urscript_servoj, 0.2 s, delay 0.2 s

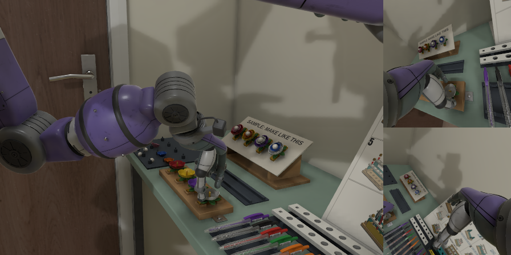R joints 89 44 -38 115 64 -102 35, 493 -163 372, 0 0 -100, 95 30 0, 96, tips 15 -12 123, 21 106 124, 4 106 125, -13 107 122. L joints 33 4 -40 107 -22 -99 61, 440 40 42, -1 0 -100, -89 -45 1, 33, tips 15 -14 124, 15 -80 126, 6 -44 74, -10 -40 66. Torso joints 480. Base. Camera 83 -458 339, 51 82 -27, 85 -53 1
servoj([1.5462, 0.7593, -0.6549, 2.0055, 1.1202, -1.7745, 0.6060]) # right
rq_move(0) # right
set_thumb([0.015, -0.012, 0.123]) # right
set_index([0.021, 0.106, 0.124]) # right
set_middle([0.004, 0.106, 0.125]) # right
set_ring([-0.013, 0.107, 0.122]) # right
servoj([0.5782, 0.0621, -0.7043, 1.8596, -0.3893, -1.7289, 1.0623]) # left
rq_move(169) # left
set_thumb([0.015, -0.014, 0.124]) # left
set_index([0.015, -0.080, 0.126]) # left
set_middle([0.006, -0.044, 0.074]) # left
set_ring([-0.010, -0.040, 0.066]) # left
set_torso([0.480])
set_base([0.000, 0.000, 0.0000])

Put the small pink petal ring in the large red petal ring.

servoj([1.5468, 0.7583, -0.6556, 2.0057, 1.1197, -1.7753, 0.6068]) # right
servoj([0.5941, 0.0957, -0.6492, 1.9621, -0.3502, -1.8004, 0.9896]) # left
rq_move(168) # left
set_index([0.015, -0.079, 0.126]) # left
set_ring([-0.010, -0.040, 0.065]) # left
